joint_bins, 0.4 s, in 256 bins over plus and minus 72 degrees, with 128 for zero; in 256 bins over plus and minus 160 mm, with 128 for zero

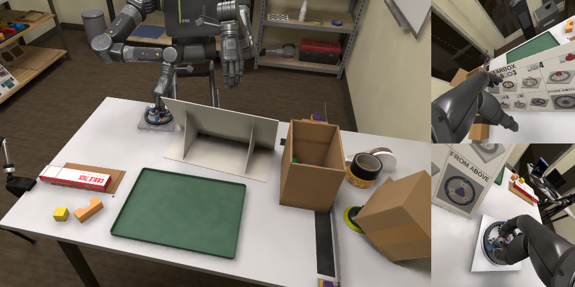R joints 65 37 -82 117 29 -102 106, 450 -157 67, 1 1 -100, 85 -53 0, 33, tips 14 23 124, 24 71 125, 7 71 126, -10 41 64, -21 39 58. L joints 70 -1 -22 79 10 -107 23, 621 82 305, 0 0 -100, -100 0 0, 96, tips 15 12 123, 21 -106 124, 4 -106 125, -13 -107 122, -28 -104 102. Torso joints 259. Base. Camera 1589 -77 871, -73 10 -67, 11 99 2

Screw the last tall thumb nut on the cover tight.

130 128 131 130 131 125 127 88 128 128 128 128 128 128 128 128 128 128 128 129 128 128 129 128 128 128 128 128 128 128 255 128 128 128 128 128 128 128 128 128 128 128 128 128 128 128 128 128 128 128
